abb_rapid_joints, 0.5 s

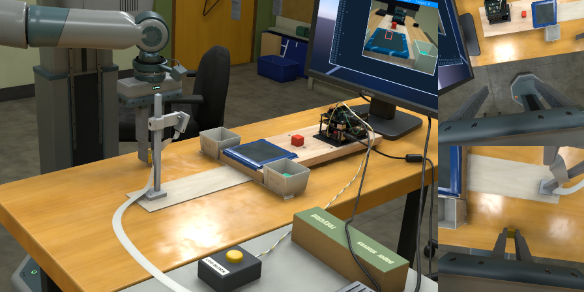R joints 82 38 -89 100 -97 88 -118, 616 -199 26, 0 0 -100, 0 -100 0, 20. L joints 103 45 -77 121 110 -104 80, 480 205 268, 0 0 -100, 0 -100 0, 128. Torso joints 758. Camera 1630 -854 544, -71 59 -38, 62 78 5
T_ROB_R: MoveAbsJ [82.1,38.4,-88.5,100.0,-96.8,87.6,-118.2], vmax, fine, tool0;
T_ROB_R: g_MoveTo 20.2;
T_ROB_L: MoveAbsJ [103.4,44.6,-76.8,120.6,110.2,-104.1,79.7], vmax, fine, tool0;
T_ROB_L: g_MoveTo 128.0;
Set_torso [757.6];

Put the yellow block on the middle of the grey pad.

T_ROB_R: MoveAbsJ [86.6,35.1,-86.2,98.6,-92.6,92.1,-116.6], vmax, fine, tool0;
T_ROB_R: g_MoveTo 14.3;
